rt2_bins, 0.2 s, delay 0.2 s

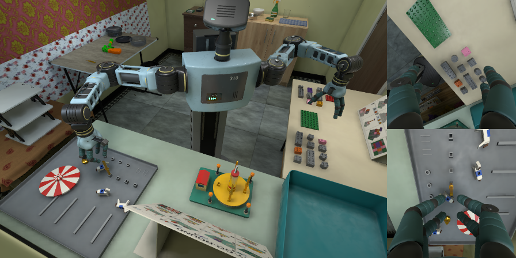R 255 -551 923, 0 0 -100, 85 -53 0, 20, tips 19 -18 131, 19 18 131, -19 18 131, -19 -18 131. L 168 504 978, 0 -1 -100, 92 39 0, 112, tips 19 66 131, 19 -66 131, -19 -66 131, -19 66 131. Base. Camera 838 -254 1575, -72 12 -69, 16 99 1

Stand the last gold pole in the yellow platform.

0 128 128 121 128 128 126 210 128 128 128 128 128 128 128 128 128 128 128 128 128 128 128 128 128 128 0 128 128 128 128 128 128 128 128 128 128 128 128 128 128 128
